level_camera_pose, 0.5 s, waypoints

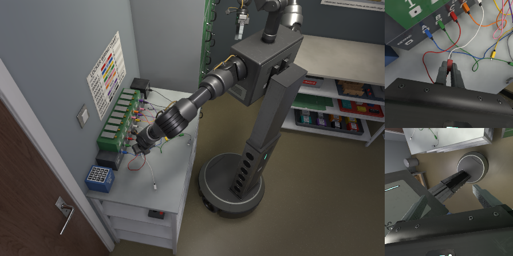R 310 868 1414, -8 83 -55, 3 55 83, 110. L -221 1222 834, -22 91 36, 85 0 53, 11. Base. Camera 1348, 3 77 63, 100 -5 0
R578717603492583445503555583110 L445806458478591536585500553011 B500500500

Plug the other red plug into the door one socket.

R577717604 L428801464459591510524500597000
